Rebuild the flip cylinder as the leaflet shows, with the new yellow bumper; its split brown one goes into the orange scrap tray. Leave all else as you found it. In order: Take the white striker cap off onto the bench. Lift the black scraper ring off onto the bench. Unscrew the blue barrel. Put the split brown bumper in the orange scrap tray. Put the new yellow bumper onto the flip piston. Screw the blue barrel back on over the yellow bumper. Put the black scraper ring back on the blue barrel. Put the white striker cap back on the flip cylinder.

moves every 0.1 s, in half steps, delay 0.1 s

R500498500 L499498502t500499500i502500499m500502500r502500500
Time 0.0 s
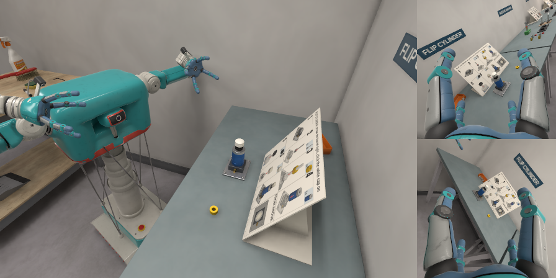C536 R399581391594529520520501402126t500427623i572500623m500572623r428500623e295601350 L493580474543507410414471457126t500573623i573500623m500427623r427500623e473608587

Lt500498500i513500493m500504501r504500501
Lt500481505i514500492m500515504r515500504
Lt500476506i514500492m500516504r516500504
Lt500475504i513500490m500516503r516500503
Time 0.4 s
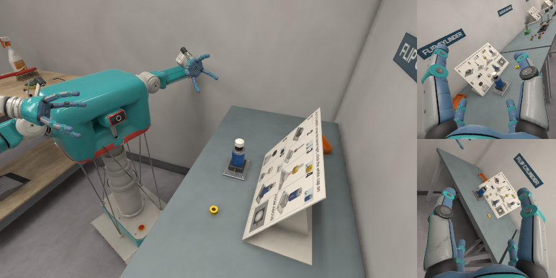C536 R399581391593529520520501402126t500427623i572500623m500572623r428500623e295601350 L493580474543507410414471457105t500557628i586500616m500439626r439500626e472608587

Lt500482502i512500491m500516502r516500502
Lt500488500i509500492m500516501r516500501
Lt500491499m500516500r516500500
Lt500494498i502500498m500515499r516500499
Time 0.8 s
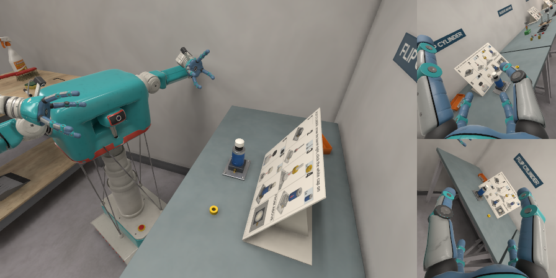C536 R399581391593529520520501402126t500427623i572500623m500572623r428500623e295601350 L493580474543507410414471457067t500538629i597500607m500458628r458500628e472608587

Lt500494498m500512498r515500498
Lt500494497m500509498r515500497
Lt500492497m500507498r515500497
Lt500493497m500506498r514500496
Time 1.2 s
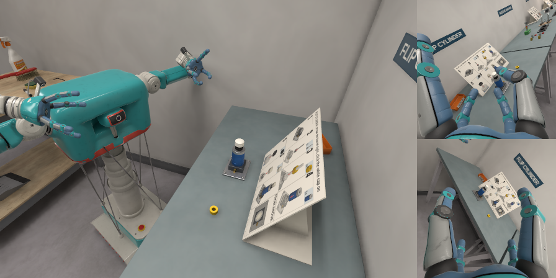C536 R399581391593529520520501402126t500427623i572500623m500572623r428500623e295601350 L493580474543507410414471457046t500529625i598500606m500470626r475500625e472608587

Lm500505498r514500495
Lm500503498r514500494
Lr513500493
L498496499r513500492
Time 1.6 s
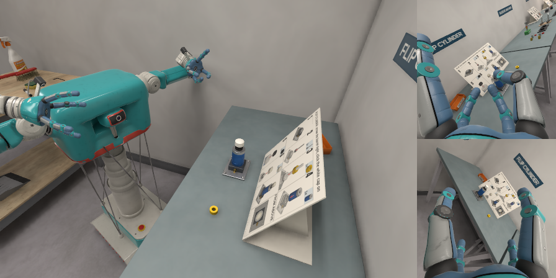C536 R399581391593530520520501402126t500427623i572500623m500572623r428500623e295601350 L493580474543507410414471457037t500525624i598500606m500475623r492500619e472608587

Lr512500492
L499496502r511500491
Lr511500491
Lr510500490
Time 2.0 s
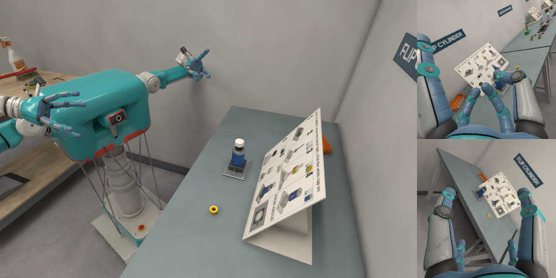C536 R399581391593530520520501402126t500427623i572500623m500572623r428500623e295601350 L493579474543507410414471457037t500525624i598500606m500475623r506500609e472608587

R497496501 L500496500r509500490
R497490501e479474513 L497490501r509500489e507502494
R499478502e478462515 L497478501r507500490e508502491
R498466504e496466505 L497466503r504500492e510494487
